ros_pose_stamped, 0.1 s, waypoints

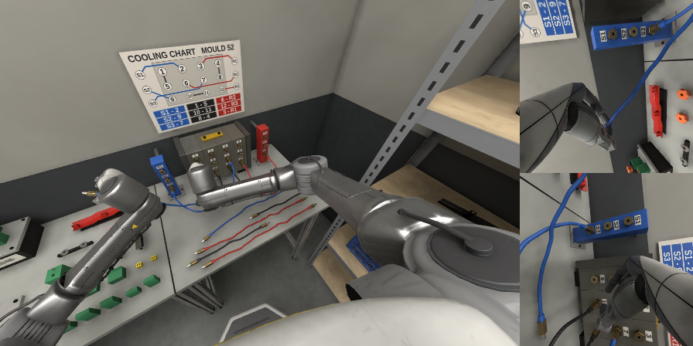R 693 24 142, 45 -45 -77, 73 69 2, 12, tips 16 31 122, 18 71 124, 7 47 80, -11 43 71. L 616 358 255, 15 86 -50, -99 17 -1, 0, tips 18 -39 123, 19 -61 124, 7 -48 69, -11 -46 61. Base. Camera 133 -24 711, 65 -22 -73, -32 -95 0
right_pose: {position: {x: 0.6932, y: 0.0235, z: 0.1424}, orientation: {x: 0.375, y: 0.862, z: -0.125, w: 0.318}}
right_gripper: {position: 0.0117}
right_thumb: {thumb_x: 0.0164, thumb_y: 0.0309, thumb_z: 0.1223}
right_index: {index_x: 0.0179, index_y: 0.0706, index_z: 0.1238}
right_middle: {middle_x: 0.0068, middle_y: 0.0471, middle_z: 0.0799}
right_ring: {ring_x: -0.0105, ring_y: 0.0435, ring_z: 0.0709}
left_pose: {position: {x: 0.6155, y: 0.3580, z: 0.2548}, orientation: {x: -0.559, y: 0.660, z: 0.322, w: 0.385}}
left_gripper: {position: 0.0000}
left_thumb: {thumb_x: 0.0177, thumb_y: -0.0392, thumb_z: 0.1227}
left_index: {index_x: 0.0194, index_y: -0.0608, index_z: 0.1241}
left_middle: {middle_x: 0.0072, middle_y: -0.0480, middle_z: 0.0695}
left_ring: {ring_x: -0.0107, ring_y: -0.0457, ring_z: 0.0614}
base: {forward: 0.0000, left: 0.0000, turn_left: 0.000}

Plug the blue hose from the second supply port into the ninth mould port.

right_pose: {position: {x: 0.6838, y: 0.0267, z: 0.1274}, orientation: {x: 0.472, y: 0.811, z: -0.160, w: 0.305}}
right_thumb: {thumb_x: 0.0165, thumb_y: 0.0309, thumb_z: 0.1223}
right_index: {index_x: 0.0181, index_y: 0.0711, index_z: 0.1238}
right_middle: {middle_x: 0.0067, middle_y: 0.0474, middle_z: 0.0795}
right_ring: {ring_x: -0.0106, ring_y: 0.0440, ring_z: 0.0705}
left_pose: {position: {x: 0.6130, y: 0.3820, z: 0.2728}, orientation: {x: -0.552, y: 0.659, z: 0.324, w: 0.394}}
left_gripper: {position: 0.0001}
left_thumb: {thumb_x: 0.0183, thumb_y: -0.0446, thumb_z: 0.1206}
left_index: {index_x: 0.0197, index_y: -0.0560, index_z: 0.1216}
left_middle: {middle_x: 0.0072, middle_y: -0.0470, middle_z: 0.0708}
left_ring: {ring_x: -0.0106, ring_y: -0.0455, ring_z: 0.0618}
base: {forward: 0.0001, left: 0.0000, turn_left: 0.000}
